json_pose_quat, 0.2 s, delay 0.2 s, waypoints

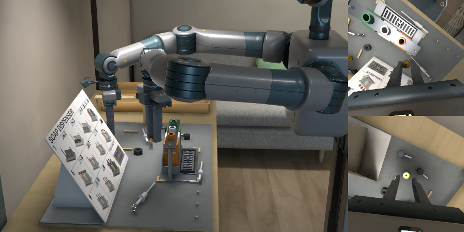R 766 -142 920, -1 0 -100, 25 -97 0, 41. L 574 106 1005, 1 -1 -100, -67 74 -1, 25. Base. Camera 406 1586 1661, 6 -93 -37, -100 -7 -1
{"right": {"position": [0.766, -0.142, 0.920], "rotation": [0.001, -0.992, -0.128, 0.004], "gripper": 0.041}, "left": {"position": [0.574, 0.106, 1.005], "rotation": [0.002, -0.357, 0.934, -0.004], "gripper": 0.025}, "base": [0.000, 0.000, 0.000]}

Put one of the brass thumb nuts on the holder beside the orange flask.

{"right": {"rotation": [0.002, -0.992, -0.124, 0.004]}, "left": {"position": [0.529, 0.108, 1.042], "rotation": [0.001, -0.610, 0.792, -0.001], "gripper": 0.000}}
